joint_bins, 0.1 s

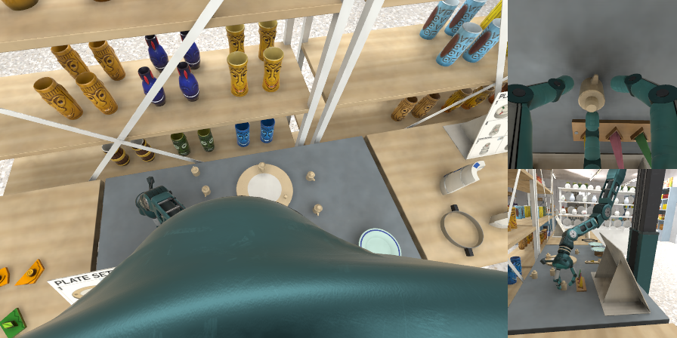R joints -39 19 52 26 -36 140, 408 299 32, 0 0 -100, -46 -89 0, 51, tips 0 -34 152, 29 17 152, -29 17 152. Torso joints 840. Base. Camera 92 -11 934, 44 -8 -89, -17 -99 0

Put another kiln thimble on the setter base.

128 128 128 128 128 128 66 128 132 128 124 126 128 132 126 128 128 128 128 128
